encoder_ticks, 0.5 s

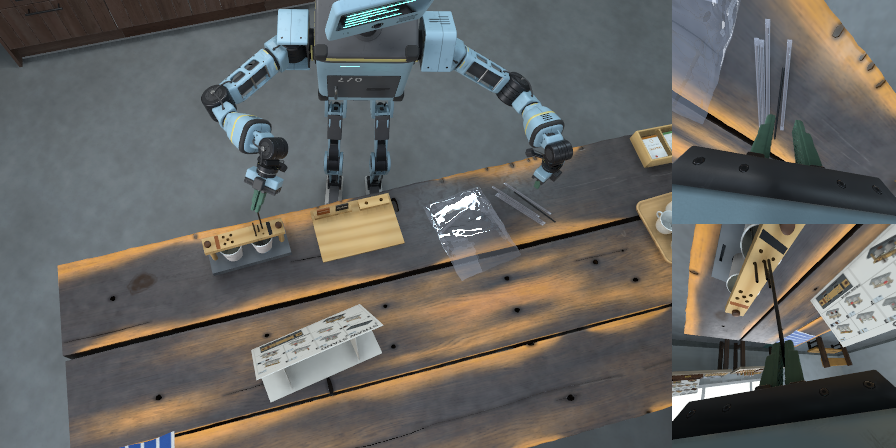R joints 99 51 -69 100 45 -90 68, 622 -353 1113, 63 -31 -71, 43 90 -1, 5. L joints 37 63 0 72 57 -98 26, 410 664 904, 3 3 -100, -68 74 0, 26. Torso joints 470. Base. Camera 1390 -88 2741, -40 0 -92, -1 100 0
3178,2623,1261,3189,2555,1023,2821,5,2467,2760,2048,2867,2699,938,2346,26,470,0,0,2048

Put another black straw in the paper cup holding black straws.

3176,2623,1260,3188,2555,1024,2822,0,2489,2732,2067,2842,2667,897,2383,26,471,0,0,2048
